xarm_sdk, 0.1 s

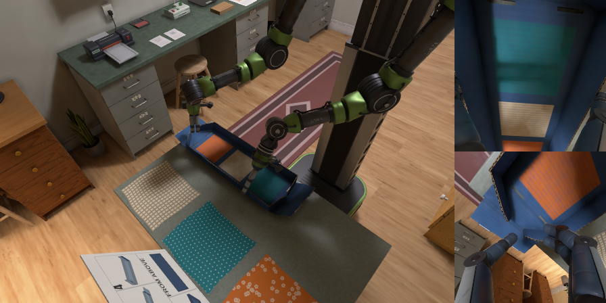R 549 -440 86, 13 -1 -99, 56 83 7, 41, tips 0 -30 145, 12 29 146, -12 28 147. L 522 -60 33, 1 -1 -100, 100 5 1, 126, tips 0 104 126, 12 -104 127, -12 -104 127. Base. Camera 1009 341 950, -41 -50 -77, -72 69 -7
right.set_servo_cartesian([549.3, -439.8, 86.4, 176.0, 6.4, 145.4])
right.set_gripper_position(278)
right.move_thumb(0.0, -29.7, 145.4)
right.move_index(11.5, 28.9, 146.3)
right.move_middle(-11.5, 28.4, 146.6)
left.set_servo_cartesian([522.4, -60.4, 32.9, 179.6, 0.4, 92.8])
left.set_gripper_position(850)
left.move_thumb(0.0, 103.7, 126.4)
left.move_index(11.5, -104.2, 127.0)
left.move_middle(-11.5, -104.2, 127.0)
base.move(0.0, 0.0, 0.0)

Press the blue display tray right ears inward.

right.set_servo_cartesian([548.2, -452.9, 83.3, 172.5, 6.1, 133.5])
right.set_gripper_position(281)
right.move_thumb(0.0, -29.9, 145.4)
right.move_index(11.5, 28.6, 146.4)
right.move_middle(-11.5, 28.5, 146.5)
left.set_servo_cartesian([520.3, -59.2, 26.6, 179.3, 0.3, 93.1])
left.move_thumb(0.0, 98.2, 131.3)
left.move_index(11.5, -100.1, 130.6)
left.move_middle(-11.5, -99.3, 130.7)
